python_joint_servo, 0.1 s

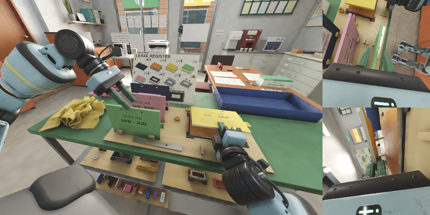R joints 82 19 -61 116 -14 -64 -32, 608 9 75, 93 34 -11, -10 -4 -99, 8. L joints 109 80 -44 117 120 -85 -26, 437 309 178, 21 -57 -79, -93 -36 1, 36. Torso joints 280. Base. Head 32 35. Camera 227 47 377, 70 43 -57, 53 -85 0
right.servo_j([1.423, 0.334, -1.065, 2.020, -0.242, -1.123, -0.550])
right.gripper.move(0.008)
left.servo_j([1.896, 1.391, -0.766, 2.047, 2.099, -1.477, -0.450])
left.gripper.move(0.036)
torso.move(0.280)
base.move(0.000, 0.000, 0.000)
head.move(0.555, 0.611)

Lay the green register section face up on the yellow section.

right.servo_j([1.427, 0.336, -1.065, 2.024, -0.226, -1.134, -0.558])
right.gripper.move(0.000)
left.servo_j([1.838, 1.428, -0.781, 2.076, 2.086, -1.413, -0.490])
